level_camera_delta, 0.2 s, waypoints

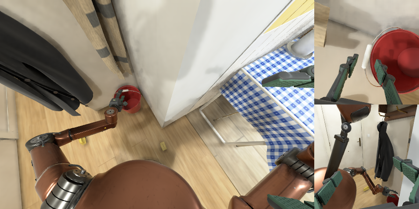R 142 135 7, -99 7 10, 8 -24 97, 138. L -306 815 411, 0 51 86, 7 86 -51, 52. Head 15 69. Camera 1238, 0 93 36, 100 0 0

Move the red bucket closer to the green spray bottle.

R500500500500500500500 L497528547501498500500
